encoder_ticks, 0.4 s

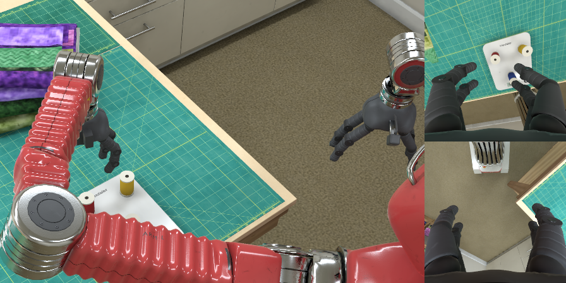R joints 97 6 -68 98 97 -111 4, 395 56 233, 0 0 -100, 0 100 0, 126, tips 18 -74 147, 18 74 147, -18 74 147, -18 -74 147. L joints 35 112 -34 104 -72 85 -61, 321 600 174, 0 0 -100, 47 -88 0, 66, tips 19 41 146, 18 -41 147, -18 -41 147, -18 41 147. Torso joints 446. Camera -527 375 1218, 67 -1 -74, 9 -99 9
3151,2112,1270,3161,3156,783,2096,126,18,-74,147,18,74,147,-18,74,147,-18,-74,147,2442,3327,1663,3231,1233,3018,1353,66,19,41,146,18,-41,147,-18,-41,147,-18,41,147,446

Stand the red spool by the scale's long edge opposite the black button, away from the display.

3150,2113,1270,3162,3156,784,2096,126,18,-74,147,18,74,147,-18,74,147,-18,-74,147,2449,3322,1696,3216,1238,3062,1352,66,18,40,147,18,-41,147,-18,-41,147,-18,41,147,446
